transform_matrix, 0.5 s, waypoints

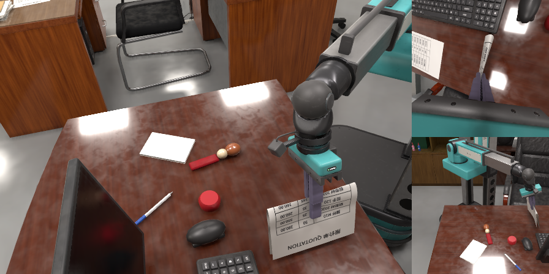R 65 802 894, -22 19 -96, 73 -62 -29, 2. Camera -9 1279 1570, 42 -58 -70, -84 -53 -7
matrix: 0.645 0.731 -0.221 0.065 0.764 -0.618 0.185 0.802 -0.001 -0.288 -0.958 0.894; gripper: 0.002

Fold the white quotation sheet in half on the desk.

matrix: 0.644 0.632 -0.431 0.083 0.765 -0.531 0.365 0.787 0.002 -0.565 -0.825 0.861; gripper: 0.001
